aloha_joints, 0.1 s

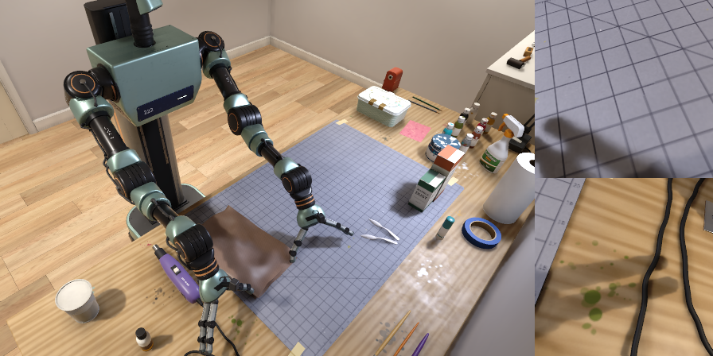R joints 55 4 47 2 -65 67, 806 -289 40, 60 -4 -80, 26 -93 24, 126, tips 0 -102 126, 12 102 128, -12 101 129. L joints 58 -13 32 -8 -47 80, 819 69 12, 67 -12 -73, -31 -94 -13, 126, tips 0 102 125, 12 -102 129, -12 -102 129. Torso joints 566. Camera 1114 -515 916, -49 52 -70, 70 71 4
[1.014, -0.234, 0.550, -0.143, -0.821, 1.404, 1.00, 0.000, 0.102, 0.125, 0.012, -0.102, 0.129, -0.012, -0.102, 0.129, 0.952, 0.075, 0.829, 0.034, -1.130, 1.173, 1.00, 0.000, -0.102, 0.126, 0.012, 0.102, 0.128, -0.012, 0.101, 0.129, 0.566]

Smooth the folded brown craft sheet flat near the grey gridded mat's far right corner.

[1.014, -0.240, 0.530, -0.185, -0.805, 1.422, 1.00, 0.000, 0.100, 0.127, 0.012, -0.103, 0.128, -0.012, -0.102, 0.128, 0.966, 0.075, 0.855, 0.033, -1.171, 1.173, 1.00, 0.000, -0.102, 0.125, 0.012, 0.102, 0.128, -0.012, 0.102, 0.128, 0.566]
